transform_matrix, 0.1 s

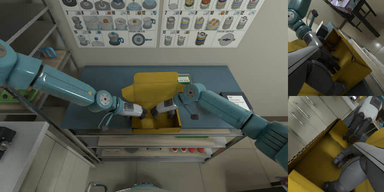R 456 -92 18, 7 0 -100, 3 100 0, 49, tips 16 15 124, 21 79 125, 4 78 125. L 432 39 52, 22 -5 -97, -11 99 -8, 34, tips 15 -23 124, 21 -71 125, 4 -72 125. Base. Head 0 52. Camera 115 0 621, 62 0 -79, 0 -100 0
right matrix: -0.997 0.027 0.069 0.456 0.027 1.000 0.000 -0.092 -0.069 0.002 -0.998 0.018; gripper: 0.049; thumb: 0.016 0.015 0.124; index: 0.021 0.079 0.125; middle: 0.004 0.078 0.125
left matrix: -0.969 -0.111 0.221 0.432 -0.126 0.991 -0.053 0.039 -0.213 -0.079 -0.974 0.052; gripper: 0.034; thumb: 0.015 -0.023 0.124; index: 0.021 -0.071 0.125; middle: 0.004 -0.072 0.125
base: 0.000 0.000 0.000
head: 0.001 0.908

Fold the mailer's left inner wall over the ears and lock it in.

right matrix: -0.997 0.029 0.067 0.455 0.028 0.999 -0.017 -0.093 -0.068 -0.015 -0.998 0.008; gripper: 0.055; thumb: 0.016 0.014 0.124; index: 0.021 0.088 0.126; middle: 0.004 0.079 0.125
left matrix: -0.970 -0.110 0.219 0.432 -0.124 0.991 -0.052 0.044 -0.211 -0.078 -0.974 0.045; gripper: 0.029; thumb: 0.015 -0.027 0.124; index: 0.021 -0.072 0.125; middle: 0.004 -0.067 0.125
head: 0.002 0.908
